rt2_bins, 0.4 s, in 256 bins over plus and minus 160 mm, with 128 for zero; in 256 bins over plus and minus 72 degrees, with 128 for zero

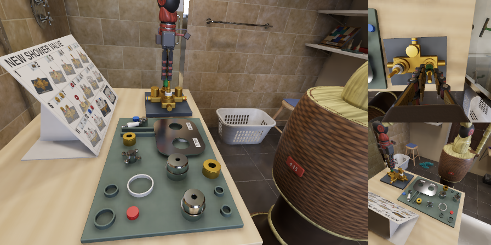R 511 -504 127, 0 -1 -100, -2 -100 1, 20. Camera 631 310 372, -23 -83 -51, -97 22 8

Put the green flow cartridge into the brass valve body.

0 128 128 126 128 128 128 225
